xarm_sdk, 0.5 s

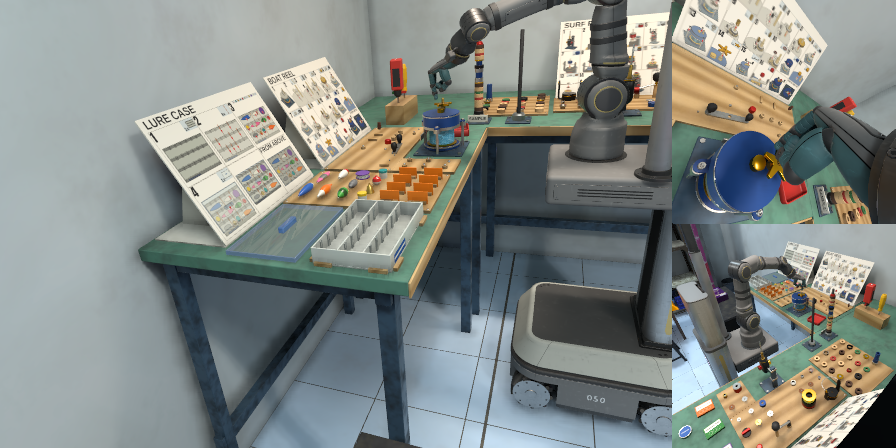R 476 47 957, 6 -3 -100, 85 -52 6, 0, tips 18 37 68, 13 48 107, 5 36 63. Base. Camera 166 1420 1223, 41 -81 -42, -91 -40 -11
arm.set_servo_cartesian([475.7, 46.6, 957.3, 176.4, -0.2, 58.8])
arm.set_gripper_position(0)
arm.move_thumb(17.8, 36.8, 67.6)
arm.move_index(13.2, 47.5, 106.6)
arm.move_middle(4.9, 36.4, 62.7)
base.move(0.0, 0.0, 0.0)

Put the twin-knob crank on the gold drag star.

arm.set_servo_cartesian([581.9, 38.3, 891.3, 179.4, 0.0, 15.7])
arm.move_thumb(17.7, 36.9, 67.7)
arm.move_index(15.1, 38.2, 104.0)
arm.move_middle(4.8, 36.8, 63.0)
base.move(0.1, 0.0, 0.0)
